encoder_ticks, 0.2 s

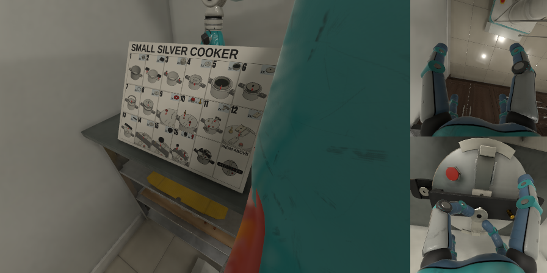R joints 26 92 -32 91 93 -82 39, 383 -583 164, 0 0 -100, 84 -54 0, 23, tips 0 -19 111, 83 0 118, 0 17 111, -83 0 119. L joints 61 81 -70 139 -98 79 -48, 302 298 149, 0 0 -100, -50 -87 0, 126, tips 0 73 123, 73 0 123, 0 -73 123, -73 0 123. Torso joints 506. Base. Head -60 38. Camera 119 -75 292, 39 -68 -62, -87 -50 0
2340,3093,1681,3080,3109,1120,2496,23,0,-19,111,83,0,118,0,17,111,-83,0,119,2744,2970,1249,3628,929,2942,1504,126,0,73,123,73,0,123,0,-73,123,-73,0,123,506,0,0,2048,1366,2480

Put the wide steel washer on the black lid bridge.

2338,3086,1678,3077,3103,1125,2496,8,0,-16,109,83,0,118,0,14,110,-83,0,119,2744,2970,1249,3628,929,2942,1504,126,0,73,123,73,0,123,0,-73,123,-73,0,123,506,0,0,2048,1368,2480
